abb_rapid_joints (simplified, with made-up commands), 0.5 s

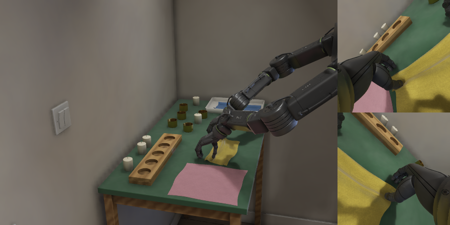R joints 60 24 -94 75 25 -52 79, 593 -86 20, 2 1 -100, 100 0 2, 36, tips 13 14 104, 18 64 105, 4 63 105, -11 64 102, -23 65 92. L joints 54 27 -83 77 23 -54 70, 593 107 20, 2 0 -100, -100 0 -2, 37, tips 13 -14 104, 18 -64 105, 3 -64 105, -11 -63 102, -24 -65 92. Torso joints 863. Base. Camera 262 1504 749, 31 -88 -35, -95 -32 -5
T_ROB_R: MoveAbsJ [60.0,23.9,-94.3,75.2,25.3,-52.4,78.5], v10, fine, tool0;
T_ROB_R: g_MoveTo 36.4;
T_ROB_R: Set_thumb [12.7,14.3,104.4];
T_ROB_R: Set_index [17.9,63.6,105.1];
T_ROB_R: Set_middle [3.6,63.0,105.1];
T_ROB_R: Set_ring [-10.6,63.7,102.2];
T_ROB_R: Set_little [-23.2,65.1,92.2];
T_ROB_L: MoveAbsJ [53.5,26.6,-83.5,76.6,22.6,-54.0,70.0], v10, fine, tool0;
T_ROB_L: g_MoveTo 36.9;
T_ROB_L: Set_thumb [12.8,-14.5,104.2];
T_ROB_L: Set_index [17.5,-64.0,104.8];
T_ROB_L: Set_middle [3.2,-63.9,104.8];
T_ROB_L: Set_ring [-10.6,-63.0,102.0];
T_ROB_L: Set_little [-23.5,-64.9,91.7];
Set_torso [863.5];
Set_base [0.0,0.0,0.0];

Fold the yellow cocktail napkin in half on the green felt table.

T_ROB_R: MoveAbsJ [61.1,24.4,-94.0,76.5,27.2,-53.8,77.3], v20, fine, tool0;
T_ROB_R: g_MoveTo 36.9;
T_ROB_R: Set_thumb [12.7,14.4,104.6];
T_ROB_R: Set_index [18.1,63.7,105.0];
T_ROB_R: Set_middle [3.7,63.7,105.2];
T_ROB_R: Set_ring [-10.4,63.3,102.7];
T_ROB_R: Set_little [-22.8,66.0,92.1];
T_ROB_L: MoveAbsJ [54.4,27.1,-83.2,78.1,23.9,-55.6,69.2], v20, fine, tool0;
T_ROB_L: Set_thumb [12.7,-14.4,104.1];
T_ROB_L: Set_index [17.7,-63.9,104.7];
T_ROB_L: Set_middle [3.3,-64.7,104.8];
T_ROB_L: Set_ring [-10.8,-64.4,101.9];
T_ROB_L: Set_little [-23.3,-65.7,91.7];
Set_base [-0.1,0.0,0.0];
